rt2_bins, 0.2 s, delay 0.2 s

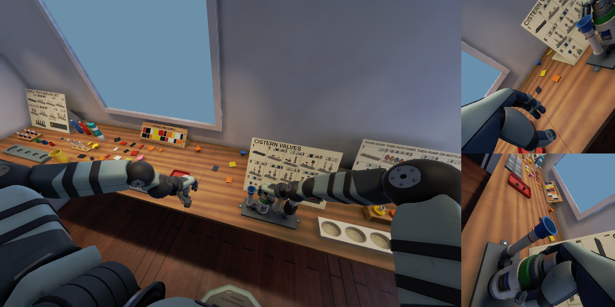R 520 -27 122, 0 0 -100, 62 78 0, 52, tips 13 6 104, 18 72 105, 3 70 105, -11 70 102. L 419 275 193, 0 0 -100, -100 8 0, 28, tips 13 -19 105, 20 -59 105, 5 -60 105, -8 -34 55. Base. Head 16 44. Camera 134 25 752, 69 20 -70, 28 -96 0

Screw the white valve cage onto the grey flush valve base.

0 127 127 128 127 128 46 151 130 143 119 128 118 125 128 123 126 128 128 128 128 127 128 128 128 128 168 128 128 128 128 128 128 128 128 128 128 128 128 128 128 128 128 128
